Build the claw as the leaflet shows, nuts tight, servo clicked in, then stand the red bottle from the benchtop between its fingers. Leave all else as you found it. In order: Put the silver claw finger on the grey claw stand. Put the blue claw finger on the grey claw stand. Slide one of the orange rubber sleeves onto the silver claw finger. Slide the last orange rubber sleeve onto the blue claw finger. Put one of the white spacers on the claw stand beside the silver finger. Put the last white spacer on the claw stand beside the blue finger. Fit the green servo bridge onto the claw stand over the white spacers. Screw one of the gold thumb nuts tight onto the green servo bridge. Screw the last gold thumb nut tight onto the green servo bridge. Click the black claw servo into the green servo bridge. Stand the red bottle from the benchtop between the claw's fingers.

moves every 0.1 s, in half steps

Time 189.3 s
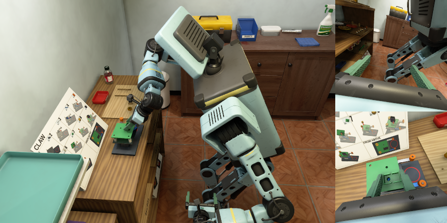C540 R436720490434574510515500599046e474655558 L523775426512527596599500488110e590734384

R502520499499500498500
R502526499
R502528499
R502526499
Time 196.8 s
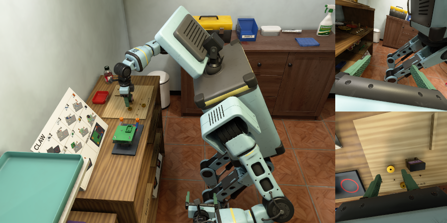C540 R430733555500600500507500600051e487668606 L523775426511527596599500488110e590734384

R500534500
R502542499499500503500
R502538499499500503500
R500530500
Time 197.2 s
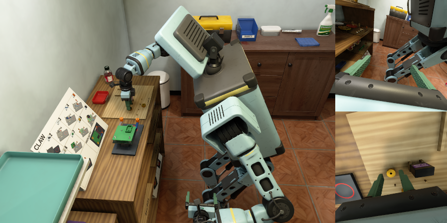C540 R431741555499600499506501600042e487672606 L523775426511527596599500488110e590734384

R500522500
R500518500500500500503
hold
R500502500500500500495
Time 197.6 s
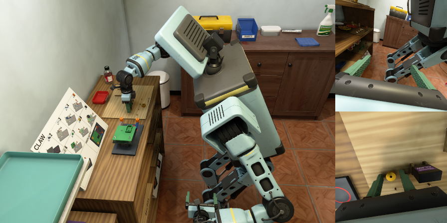C540 R430745555499600499506501600045e487674606 L523775426511527596599500488110e590734384

R500500500500500500469
hold
hold
hold
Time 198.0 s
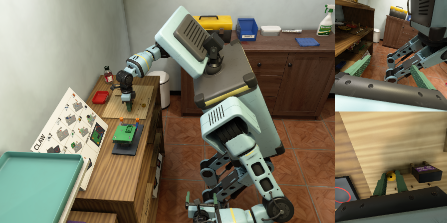C540 R430745555499600499506501600024e487674606 L523775426512527596599500488110e590734384

hold
hold
R500486500
R499470498
R499446496e505470503
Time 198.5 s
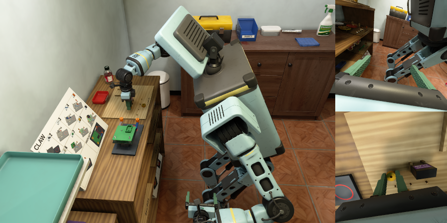C540 R430741555499600499506501600024e487673606 L523775426512527596599500488110e590734384

R499430490e501462496
R500420466e491460480
R497426440e482464464
R496448415e472472446
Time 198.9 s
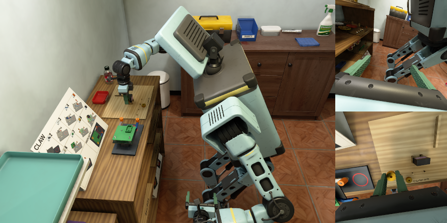C540 R430725545499600499506501600024e485665602 L523776426512527596599499488110e590734384

R497472400e462484428
R497484394e465488423
R499492393e465496417
R498492391500500500500e470496413
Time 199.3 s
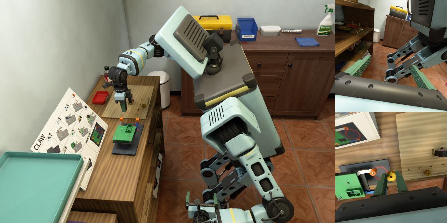C540 R430721522500600499506501600024e478662586 L523775426512527596599500488110e590734384

R498494391e474496407
R496492392500500500500
R497492394
R499494393
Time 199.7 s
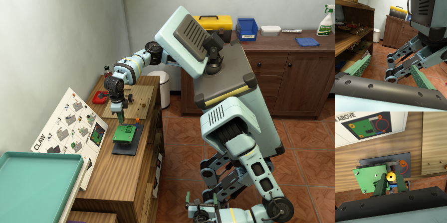C540 R429720501501600500506500600024e473662565 L523776426512527596599499488110e590734384

R497492394500500500500e498500391
R497492400
R497494413
R499504444500500500500
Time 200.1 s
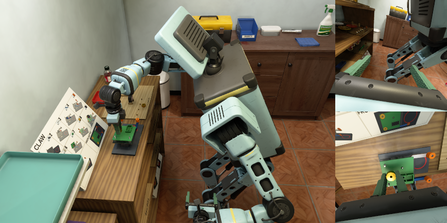C540 R429719478501600500506500600024e474664542 L523775426512527596599500488110e590734384

R500512475
hold
R498502501
hold
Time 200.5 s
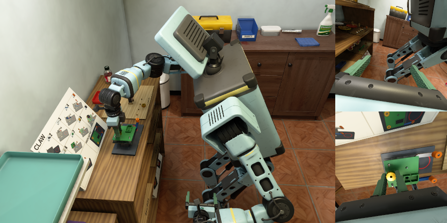C540 R429720477501600500506500600024e474665539 L523775426512527596599500488110e590734384

hold
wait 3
R496502499
R490502501
R482504502
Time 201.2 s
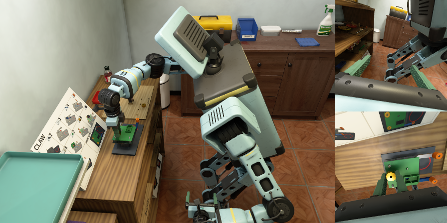C540 R428721477501600500506500600024e474666538 L523775426511527596599500488110e590734384

R477504501499500503500
R481504500
R487502500
hold
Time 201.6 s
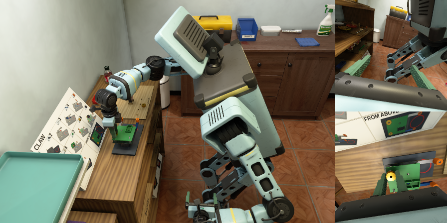C540 R424721477500600499507501600024e475667535 L523775426512527596599500488110e590734384

R497500499
R500502500
R500506500
R500508500
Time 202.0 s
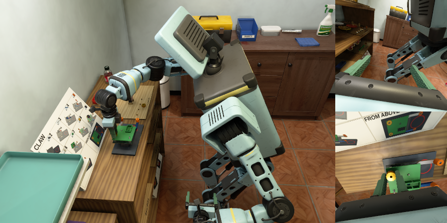C540 R424722477500600499506501600024e475668535 L523775426511527596599500488110e590734384

R500512500
R502514499
R502510499
R502504499
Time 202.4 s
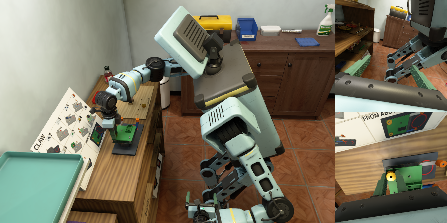C540 R423724477500600499507501600023e475669535 L523775426512527596599499488110e590734384

hold
hold
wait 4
R502504499502542499500
R501504497502586499500e504496492
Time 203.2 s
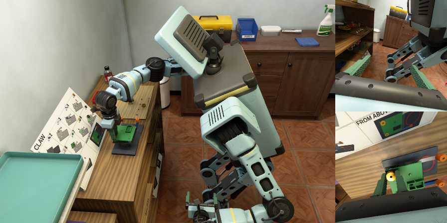C540 R423724477500600499519501598023e475669535 L523775426511527596599500488110e590734384

R501504496502604499500
R501504496502604499500
R500504494501604502500
R500504494501606502500
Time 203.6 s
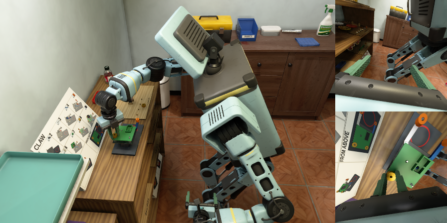C540 R423724477500600499587500549023e475668534 L523775426512527596599500488110e590734384

R498504492501606502500e499512492
R498504492500606500500
R496504493500606500500
R495504491501604502500e502516493
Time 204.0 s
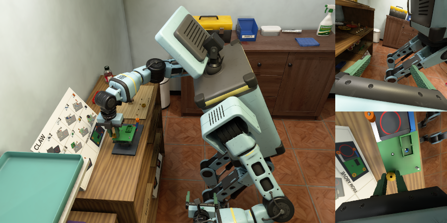C540 R423724477501600500596499473023e475670533 L524775426511527596599500488110e590734384

R493504492501604502500e503514495
R491504492499606503500e503502497
R492504494499606504500
R490504495499606504500
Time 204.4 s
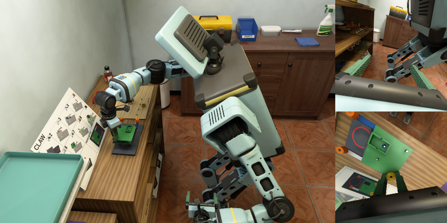C540 R423724477502600500557499418023e475671533 L524775426511527596599500488110e590734384

R491504497499606504500
R491504497499606504500
R489504499501606504500e502492499
R489504499501606504500
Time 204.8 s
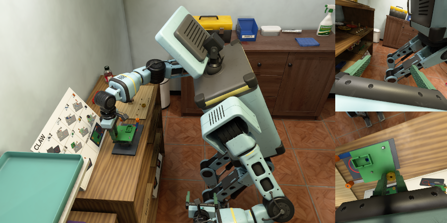C540 R423724477502600499473500404023e475671533 L524775426511527596599500488110e590734384

R490504501501606504500
R492504501503606503500
R492504502503606503500
R492504502503606503500e501494504
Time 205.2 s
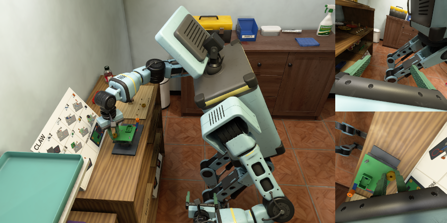C540 R423724477502600499413501451023e475671534 L524775426511527596599500488110e590734384

R495504504503606503500e499492503
R495504504503606503500
R497504503503606503500
R497504503503600503500e500496500
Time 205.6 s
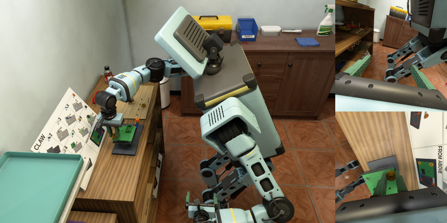C540 R423724477501600499401501517023e475670535 L523775426511527596599500488110e590734384

R497504503503564501500
hold
hold
hold
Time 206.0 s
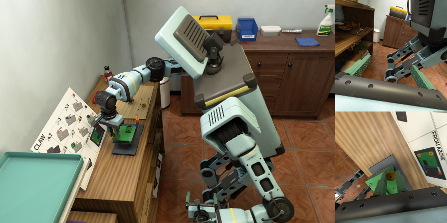C540 R423724477501600499410501543023e475669535 L523775426511527596599500488110e590734384

R499502503503502501515
R499502503501494502510
R500500500500456500500
R500498500500418500500e499500498
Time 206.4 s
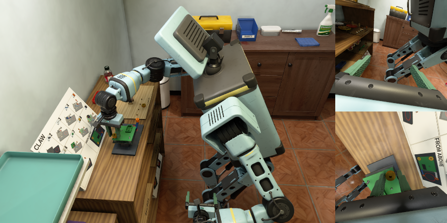C540 R423724477501600499403501523033e475669535 L523775426512527596599500488110e590734384

R501500497500400500500
R500500500499396498500
R500500500499396498500e502500499
R500500500500396500500
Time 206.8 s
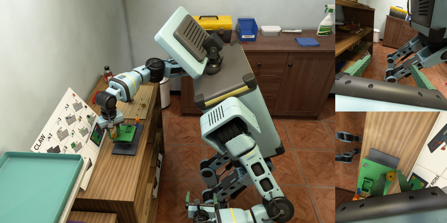C540 R423724477500600499415500448033e475670535 L523775426511527596599500488110e590734384

R500498500500394500500
R500500500499394498500
R498500501499396498500
R500502500499396498500e502498499
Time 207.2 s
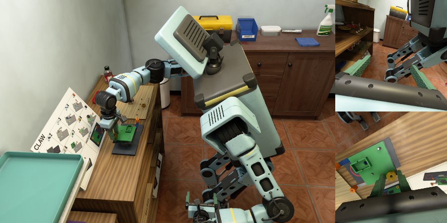C540 R423724477501600500477500403033e475671535 L523775426512527596599500488110e590734384

R500502500499396498500
R500498500497396499500
R500500500497396499500
R501500502500396500500
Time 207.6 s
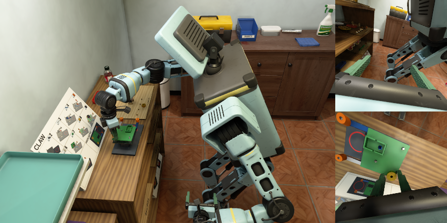C540 R423724477501600499553499415033e474672535 L523775426511527596599500488110e590734384

R500500500500396500500e499500498
R500500500500396500500
R500500500500394500500
R500500500499394498500e501500497
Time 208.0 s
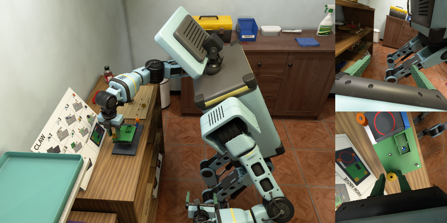C540 R423724477500600499598500478033e474672535 L523775426511527596599500488110e590734384

R498500501499396498500
R500500500500396500500
R502502499500396500500
R500500500499396498500e502500499
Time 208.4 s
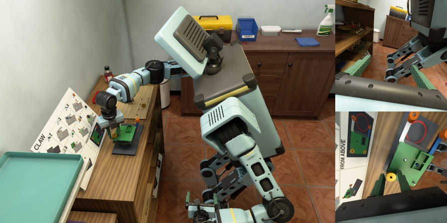C540 R423724477500600500585500553033e474673535 L523775426512527596599500488110e590734384

R498500501499396498500
R500500500497396499500
R500500500497396499500e499498503
R498500501500396500500
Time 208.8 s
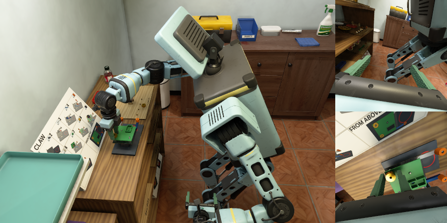C540 R423724478501600499522501598033e474673535 L523775426512527596599500488110e590734384

R500500500500394500500
R502500499499394498500
R500500500497396499500e498500501
R500500500497404499500
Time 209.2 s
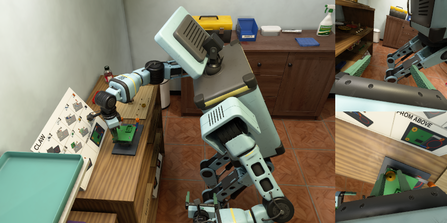C540 R423724477501600499447501585033e474673535 L523775426511527596599500488110e590734384

R498500501500440500500
R500500500500478500500
hold
hold
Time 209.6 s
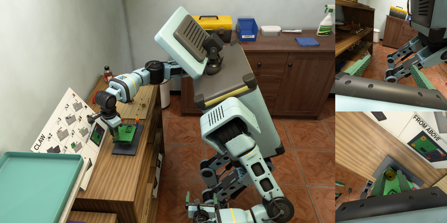C540 R423724477501600499432501574033e474673535 L523775426511527596599500488110e590734384

R501500497
R501500496500500500479
R501500496
hold
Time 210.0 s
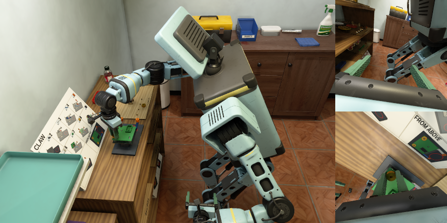C540 R423724477501600499432501574025e474673535 L523775426512527596599500488110e590734384

hold
R500500500500508500500
R500500500501544502500
R500500500501582502500e498498501
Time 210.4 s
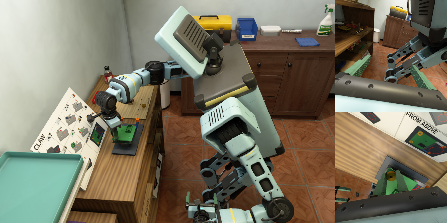C540 R423724477501600499451501587025e474674535 L523775426512527596599500488110e590734384

R499500498501600502500
R499500498503604501500e503496497
R499500498503606501500
R499502498503606501500
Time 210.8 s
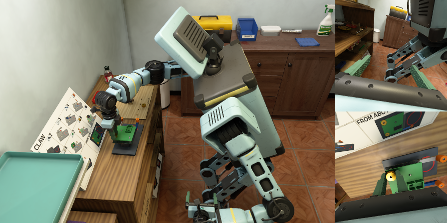C540 R423724477501600499527501596025e474673535 L523775426512527596599500488110e590734384

R499500498503604501500e504496499
R501502497503604501500
R501502497501604502500
R501502497500604500500e499496498
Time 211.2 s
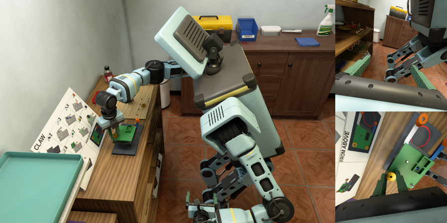C540 R423724477500600499587500549025e474673535 L523775426512527596599500488110e590734384

R501502497500604500500
R501502497500604500500
R501502497500604500500
R501502497501604502500e501492496
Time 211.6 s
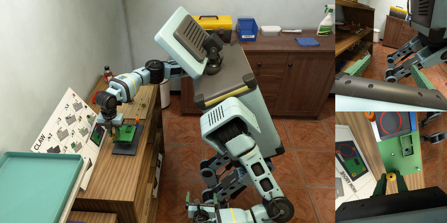C540 R423724477501600499596499473025e474673535 L523775426511527596599499488110e590734384

R501502497503604501500
R501502496502604499500
R501502497500606500500
R499502498501606502500e499494504
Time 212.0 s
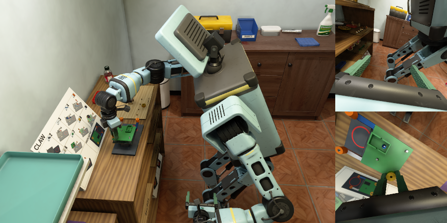C540 R423724477501600499549499413025e475672534 L523775426511527596599500488110e589734384

R499502498501604502500
R499502498501604502500
R499502498501604502500
R501502497503604501500
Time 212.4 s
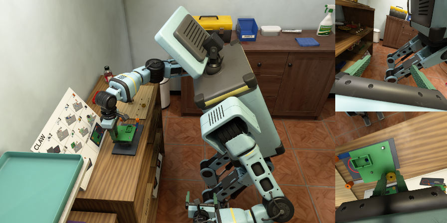C540 R423724477500600499473499404025e474671535 L523775426511527596599500488110e590734384

R501502497503604501500e503492497
R501502497500604500500
R501502497500604500500
R501502497502606499500
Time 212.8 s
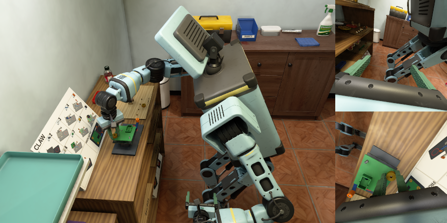C540 R423724477500600499413500451025e475670535 L523775426512527596599499488110e590734384

R501502497503606501500e503494495
R501502497501604502500
R501502497500604500500
R501502497500596500500
